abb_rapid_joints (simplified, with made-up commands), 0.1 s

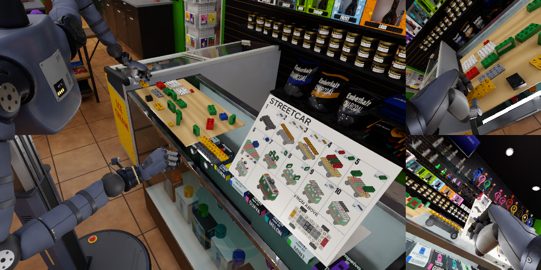R joints 0 37 -53 114 -91 -34 112, 451 -50 74, 78 37 -50, 45 22 86, 0, tips 21 44 80, 18 47 124, 6 43 74, -10 40 66, -22 39 60. L joints 29 119 -95 115 144 17 -30, 228 606 56, 2 1 -100, -87 -50 -2, 12, tips 18 -27 106, 17 -65 108, 6 -44 69, -10 -41 61, -22 -40 55. Torso joints 864. Base. Camera 511 -748 674, 2 82 -58, 100 -3 0
T_ROB_R: MoveAbsJ [0.3,36.9,-53.2,114.2,-90.6,-34.0,111.6], v10, fine, tool0;
T_ROB_R: g_MoveTo 0.0;
T_ROB_R: Set_thumb [20.9,43.8,80.3];
T_ROB_R: Set_index [17.8,47.1,124.4];
T_ROB_R: Set_middle [5.7,43.2,74.5];
T_ROB_R: Set_ring [-10.2,40.0,65.9];
T_ROB_R: Set_little [-22.4,39.1,59.8];
T_ROB_L: MoveAbsJ [28.7,118.9,-94.8,114.9,143.7,16.9,-29.8], v10, fine, tool0;
T_ROB_L: g_MoveTo 12.3;
T_ROB_L: Set_thumb [17.9,-27.0,106.3];
T_ROB_L: Set_index [17.5,-64.6,108.0];
T_ROB_L: Set_middle [6.3,-43.8,68.6];
T_ROB_L: Set_ring [-9.8,-40.8,61.1];
T_ROB_L: Set_little [-21.6,-40.1,55.4];
Set_torso [864.4];
Set_base [0.0,0.0,0.0];

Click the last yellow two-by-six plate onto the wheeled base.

T_ROB_R: MoveAbsJ [0.3,36.8,-53.2,114.2,-90.6,-33.9,111.5], v10, fine, tool0;
T_ROB_R: Set_thumb [21.1,44.7,79.9];
T_ROB_R: Set_index [17.5,47.4,124.4];
T_ROB_R: Set_middle [5.7,43.2,74.4];
T_ROB_R: Set_ring [-10.2,40.1,65.6];
T_ROB_R: Set_little [-22.3,39.1,59.8];
T_ROB_L: MoveAbsJ [28.6,119.1,-94.5,114.9,143.7,16.6,-29.7], v20, fine, tool0;
T_ROB_L: g_MoveTo 11.4;
T_ROB_L: Set_thumb [17.2,-26.6,105.8];
T_ROB_L: Set_index [17.5,-65.1,107.0];
T_ROB_L: Set_middle [6.3,-43.8,68.9];
T_ROB_L: Set_ring [-9.9,-40.9,61.3];
T_ROB_L: Set_little [-21.0,-39.6,55.7];
Set_base [0.1,0.0,0.0];
